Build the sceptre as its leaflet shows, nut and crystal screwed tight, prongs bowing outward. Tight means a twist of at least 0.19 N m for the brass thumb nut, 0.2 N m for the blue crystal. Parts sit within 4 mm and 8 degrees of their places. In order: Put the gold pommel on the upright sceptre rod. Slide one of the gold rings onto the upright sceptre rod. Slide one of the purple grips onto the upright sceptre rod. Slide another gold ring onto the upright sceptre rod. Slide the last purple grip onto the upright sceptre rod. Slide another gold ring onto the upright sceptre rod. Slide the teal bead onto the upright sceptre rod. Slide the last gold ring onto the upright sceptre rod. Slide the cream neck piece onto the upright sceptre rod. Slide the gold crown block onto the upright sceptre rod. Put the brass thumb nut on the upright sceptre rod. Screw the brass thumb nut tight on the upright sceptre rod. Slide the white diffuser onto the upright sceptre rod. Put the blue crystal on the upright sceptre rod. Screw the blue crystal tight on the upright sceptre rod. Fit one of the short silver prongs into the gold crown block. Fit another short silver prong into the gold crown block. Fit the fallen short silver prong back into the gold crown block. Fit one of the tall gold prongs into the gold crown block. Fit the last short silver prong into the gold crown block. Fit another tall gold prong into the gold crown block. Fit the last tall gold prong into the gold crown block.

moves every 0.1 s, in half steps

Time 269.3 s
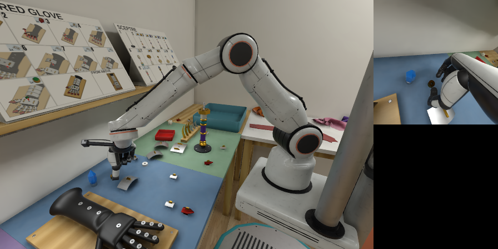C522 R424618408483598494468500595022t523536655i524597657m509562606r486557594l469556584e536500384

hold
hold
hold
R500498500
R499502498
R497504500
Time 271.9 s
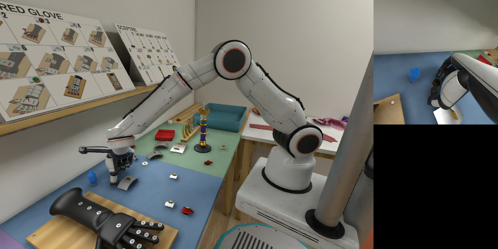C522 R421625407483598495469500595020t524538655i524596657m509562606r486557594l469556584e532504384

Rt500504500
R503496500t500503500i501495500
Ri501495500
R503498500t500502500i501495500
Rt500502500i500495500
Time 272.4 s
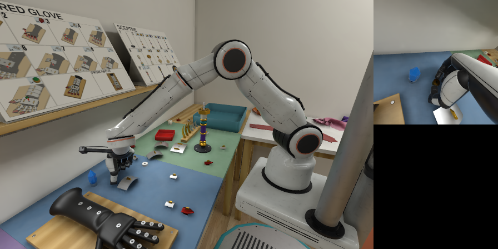C522 R421624407483598495469500595011t524543655i525588657m509562605r486557594l469556584e532504384

Rt500503500i500495500
Rt500503500i500495500
Rt500500499i500499499
Rt501502499i501497498m500500498r500500498l501500499
R503498500t501505497i501494496m500499495r500500496l501501496
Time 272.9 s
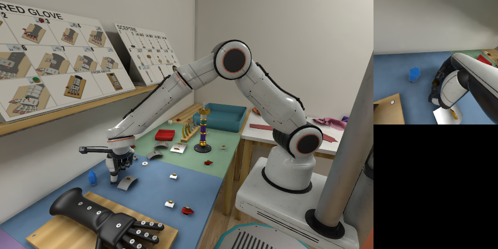C522 R422625407483598495469500595009t524544654i525585657m509562605r486557593l470556584e532504384

Rt501507498i501493497r500500496
Rt501508497i501493497m500500495r500500496l501501496
Rm500500495r500500496l501501497
Rr500500496l501501497
Rm500500496r500501496l500501497
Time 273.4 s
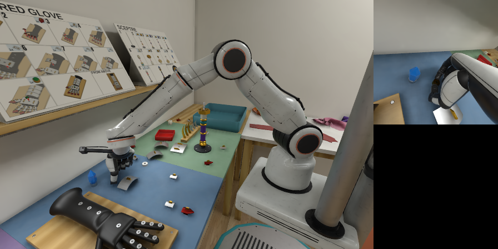C522 R422625407483598495469500595006t525545654i525584656m509561597r486557587l470557578e532504384

Rt500507498m500500496r500501496l500501497
hold
Rm500500496r500501496l500501497
hold
Rm500501497r499501497l500501498
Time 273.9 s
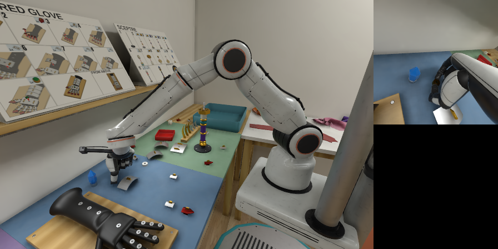C522 R422625407483598495469500595006t524545654i525584656m509562591r486558581l469559573e532504384

hold
R502492503t501507498m500502499r499502499l500500499
R509470516502498499500
R518448531503496498500
R533434551505494496500
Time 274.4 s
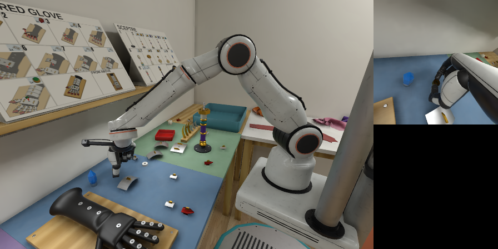C522 R424617412485599496467499594008t524545654i525584656m509564589r485560580l469559572e535501385

R549434563506490495500
R567438560505484496500
R582444554505480496500
R587446547503480498500
R589446546502480499500
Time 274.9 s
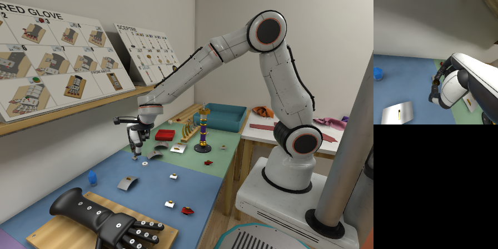C522 R444602427487599498452495588008t524545654i525584656m509564589r485560580l469559572e556486391

R585446544500480497500
R585444544499480496500
R585442544498478497500
R585442544498478497500
R577446540498480497500
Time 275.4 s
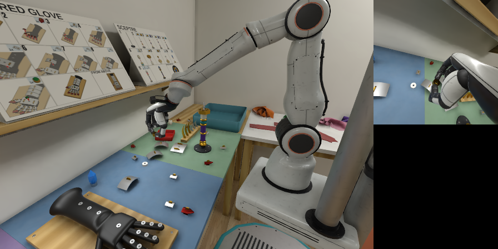C522 R467587439489599495435497576008t524545654i525584656m509564589r485560580l469559572e583478391

R570450537498482497500
R562456533498484497500
R561458532496484498500
R561460532496484498500
R561458532497484500500
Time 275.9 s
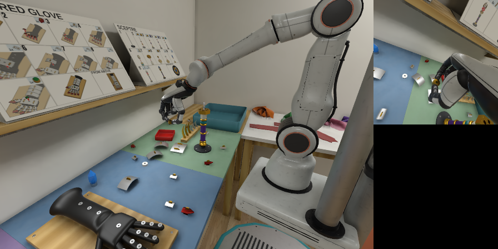C522 R484576448491599492424498565008t524545654i525584656m509564589r485560580l469559572e599477385

R562456533497482500500
R567454537497480500500
R573452541497478500500
R578446544496476501500
R583444548494476499500
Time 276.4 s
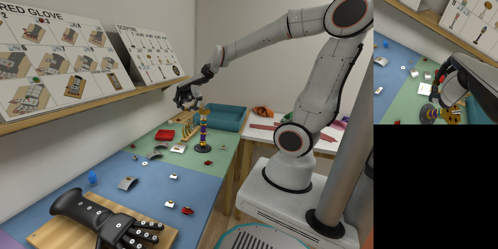C522 R504563458491599489412497548008t524545654i525584656m509564589r485560580l469559572e605478377

R586446548494476499500
R582454546494476499500
R578462544493478498500
R561482535493482498500
R540506523495488496500
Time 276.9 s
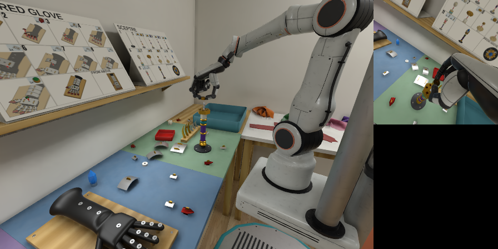C522 R524554468492599485405497531008t524545654i525584656m509564589r485560580l469559572e600477378

R521516512
R508508504498498497500t502507497i501493498r500501499
hold
hold
hold
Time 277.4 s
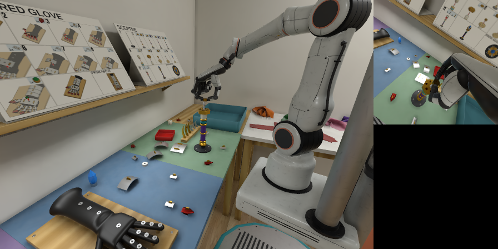C522 R525556469494599484404499529008t525545654i525584657m509564589r486561579l469559572e599477380

hold
hold
R499500498
hold
R499500498
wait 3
R500502500
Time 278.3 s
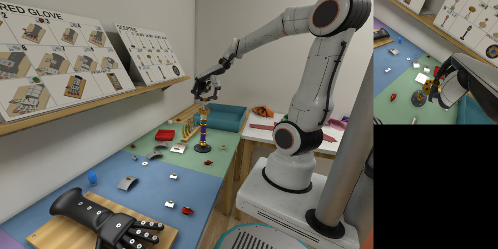C522 R525556469494599484404499529008t525545654i525584657m509564589r486561579l469559572e599477380

R497502500
R496502498
R496502498
R497506500
R500508500
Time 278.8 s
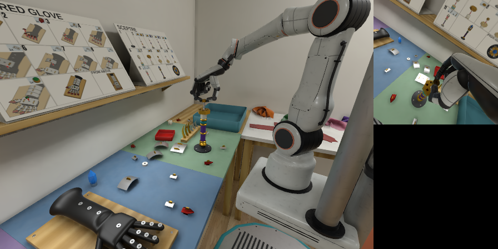C522 R524557469494599484404499529008t525545654i525584657m509564589r486561579l469559572e598477381

R503510500
R501510502
R500510500
R499508498
R502508499
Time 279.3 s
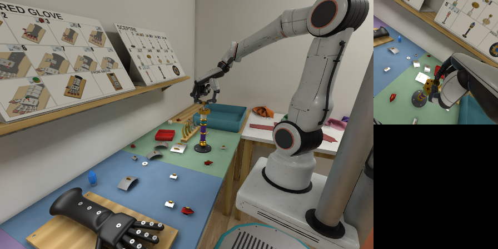C522 R524560469494599484404499529008t525545654i525584657m509564589r486561579l469559572e598477382

R502510499
R500510500
R500508500
R502508499
R502510499
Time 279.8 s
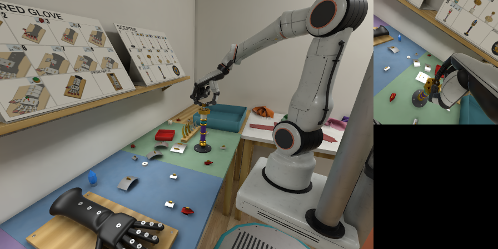C522 R524562469494599484404499529008t525545654i525584657m509564589r486561579l469559572e598477382

R500510500
R500508500
R500508500
R500508500
R502510499
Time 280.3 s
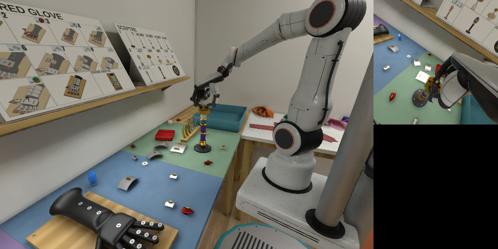C522 R524566469494599484404499529008t525545654i525584657m509564589r486561579l469559572e598477383

R502508499
hold
R500498500
hold
hold
